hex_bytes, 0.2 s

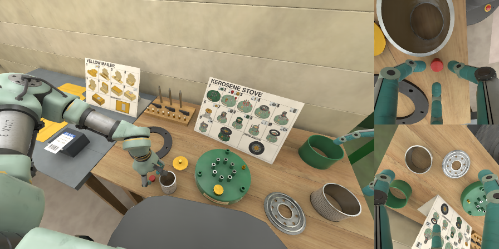R 462 343 187, 0 100 0, -98 0 21, 142, tips 0 -82 147, 71 41 147, -71 41 147. L -151 591 281, 0 100 0, -7 0 -100, 43, tips 0 30 147, 25 -15 146, -26 -15 147. Base. Camera 641, 0 72 69, 100 0 0

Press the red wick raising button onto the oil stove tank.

8008008008008008000008008008008008008008008008008028018B0800800800B10800800800800800800800800800800800800
